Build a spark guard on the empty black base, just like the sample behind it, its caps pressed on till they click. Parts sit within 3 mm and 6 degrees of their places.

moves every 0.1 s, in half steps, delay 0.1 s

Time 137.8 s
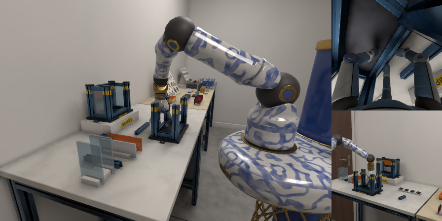C516 R494584459499600503405498532044t500470647i526515646m474515647e511482388

R500448500
R499432499500502500500
R495414494500504500500e520466477
R494404487500508500500e520466471
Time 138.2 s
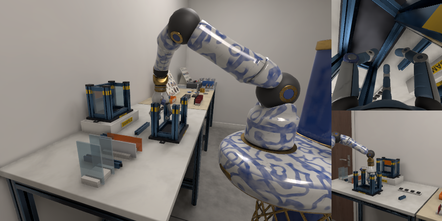C516 R493573459499600503406498533044t500470647i526515646m474515647e515476386

R488402481499514499500e521468470
R482408474499520499500e520474471
R478416466500524500500e517480468
R470432454499532501500e510488464
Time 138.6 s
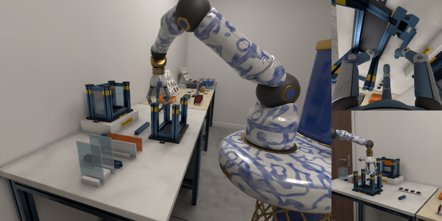C516 R491552455499600503409498542044t500470647i526515646m474515647e519469379

R461456441497542500500e499502457
R453482429497550500500e493514450
R449502422497556500500e489522446
R448520421497558503500e487528447
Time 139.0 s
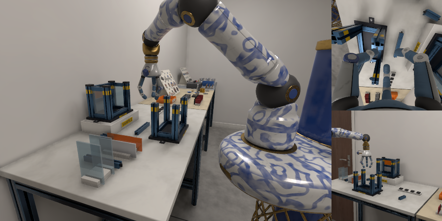C516 R483541442500600503426498568044t500470647i526515646m474515647e520469369

R448536423497556503500e484536450
R450546424497554500500
R452548425497554500500
R452548425499554501500
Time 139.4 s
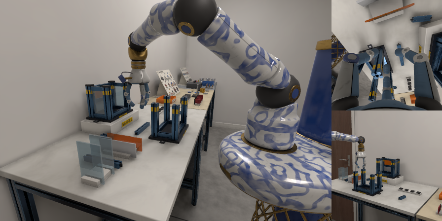C516 R471548425500600502462499592044t500470647i526515646m474515647e517477358

R452548428499554501500
R452546428499554501500e489548461
R452546428499552501500e491550463
R458540435499546501500
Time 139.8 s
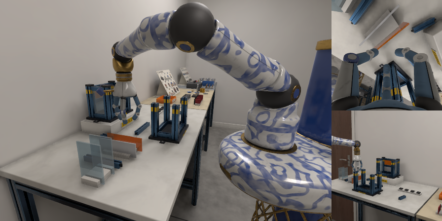C516 R460559409501600501503499600044t500470647i526515646m474515647e514487349

R469532450499536501500
R480520469499522501500
R491508487499510501500
hold
